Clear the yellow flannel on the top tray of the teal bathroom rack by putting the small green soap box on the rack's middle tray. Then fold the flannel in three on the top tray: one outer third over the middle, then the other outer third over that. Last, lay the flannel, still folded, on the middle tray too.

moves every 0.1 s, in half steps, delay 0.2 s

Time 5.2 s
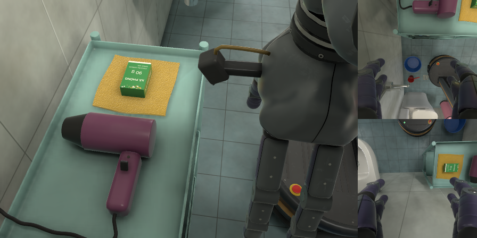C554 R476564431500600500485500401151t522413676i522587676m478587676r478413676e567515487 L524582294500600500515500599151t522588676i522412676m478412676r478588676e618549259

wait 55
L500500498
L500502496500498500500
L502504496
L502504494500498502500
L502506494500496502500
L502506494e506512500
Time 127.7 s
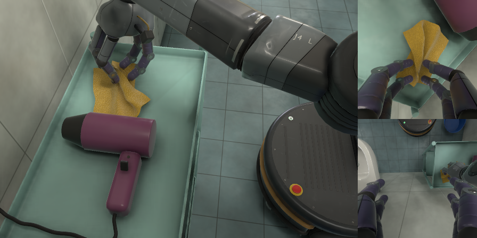C554 R476564431500600500485500401151t522413676i522587676m478587676r478413676e567516486 L462629379476596486418473450022t522521676i522480675m478480675r478520676e552570312

hold
hold
hold
L502500502498500502500t500502500i500498500m500498500r500502500
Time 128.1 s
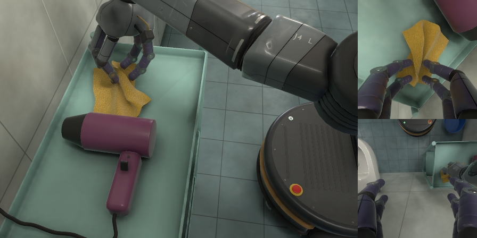C554 R476564431500600500485500401151t522413676i522587676m478587676r478413676e567516486 L462629379476596486418473450024t522522676i522479676m478479676r478521676e552570312

L506502504496500506500
L506502504494500510500
L504502502494500510500
L498502498496500506500
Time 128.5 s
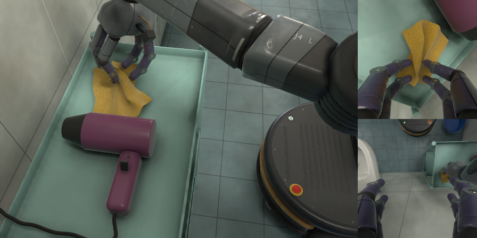C554 R475564431500600500485500401151t522413676i522587676m478587676r478413676e567516486 L463629379474595485419470450026t522523676i522477676m478477676r478522676e553570312

L494502496
L490500494498500500500
L490498494
L494498496
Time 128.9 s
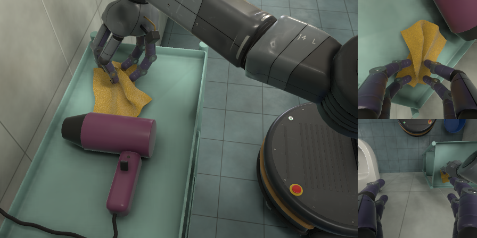C554 R476564431500600500485500401151t522413676i522587676m478587676r478413676e567516486 L462629379470594482420465451027t522523676i522477676m478477676r478523676e553570311

L496498498
hold
hold
hold
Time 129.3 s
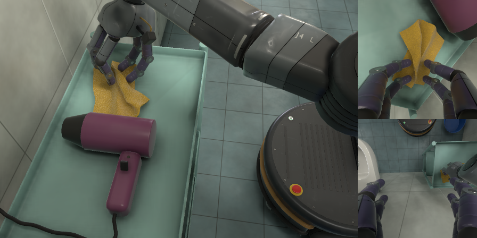C554 R476564431500600500485500401151t522413676i522587676m478587676r478413676e567516486 L461629378470593481420464451027t522523676i522477676m478477676r478523676e552569312

hold
hold
hold
hold
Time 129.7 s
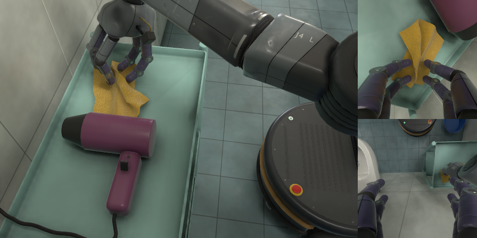C554 R476564431500600500485500401151t522413676i522587676m478587676r478413676e567516486 L460629378470593481420464451027t522523676i522477676m478477676r478523676e552569312

hold
hold
hold
hold
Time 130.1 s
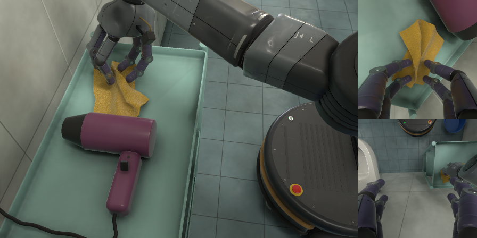C554 R476564431500600500485500401151t522413676i522587676m478587676r478413676e567516486 L460629378470593481420464451027t522523676i522477676m478477676r478523676e552569312

hold
hold
hold
hold
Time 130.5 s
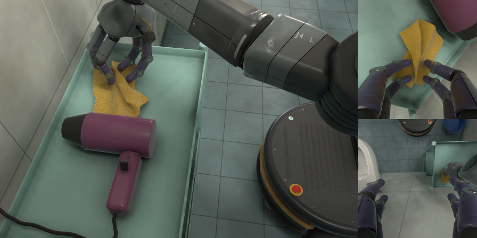C554 R476564431500600500485500401151t522413676i522587676m478587676r478413676e567516486 L460629378470593481420464451027t522523676i522477676m478477676r478523676e552569312

hold
hold
hold
hold
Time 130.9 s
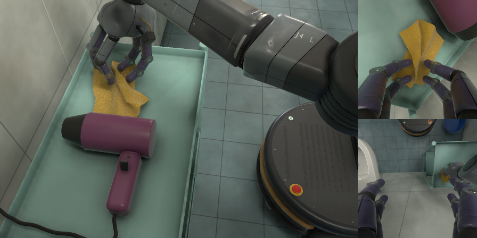C554 R476564431500600500485500401151t522413676i522587676m478587676r478413676e567516486 L460629378470593481420464451027t522523676i522477676m478477676r478523676e552569312

hold
hold
hold
hold
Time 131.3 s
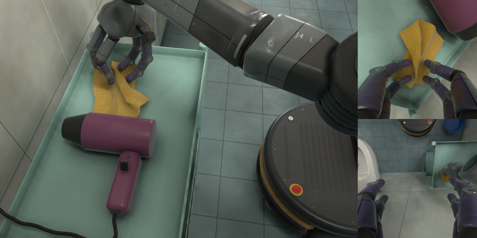C554 R476564431500600500485500401151t522413676i522587676m478587676r478413676e567516486 L460629378470593481420464451027t522523676i522477676m478477676r478523676e552569312

hold
hold
hold
hold
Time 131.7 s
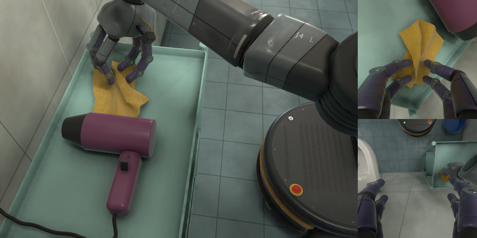C554 R476564431500600500485500401151t522413676i522587676m478587676r478413676e567516486 L460629378470593481420464451027t522523676i522477676m478477676r478523676e552569312

hold
hold
hold
hold
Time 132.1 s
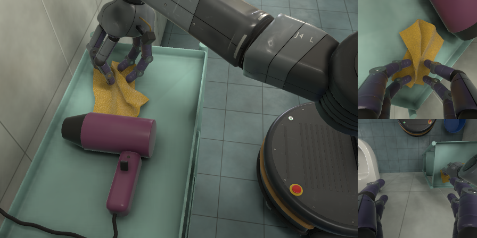C554 R476564431500600500485500401151t522413676i522587676m478587676r478413676e567516486 L460629378470593481420464451027t522523676i522477676m478477676r478523676e552569312

hold
hold
hold
hold
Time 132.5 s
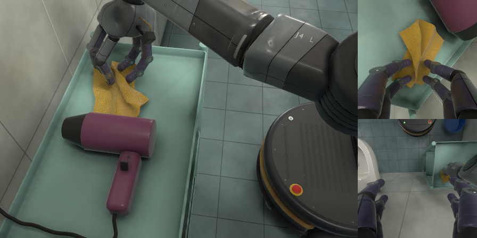C554 R476564431500600500485500401151t522413676i522587676m478587676r478413676e567516486 L460629378470593481420464451027t522523676i522477676m478477676r478523676e552569312

hold
hold
L498500500502510498500t500499500i500501500m500501500r500499500
L496500500504520496500t500497499i500504499m500504499r500496499
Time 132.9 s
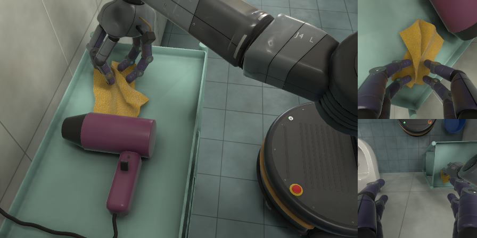C554 R476564431500600500485500401151t522413676i522587676m478587676r478413676e567516486 L460629378470593481420464451027t522523676i522477676m478477676r478523676e552569312

L496500500504522494500t500497500i500503500m500503500r500498500
L496502500502522494500t500496499i500506498m500506498r500494498
L498502500502516496500t500498501i500502501m500502501r500498501
Lt500496499i500506498m500506498r500494498
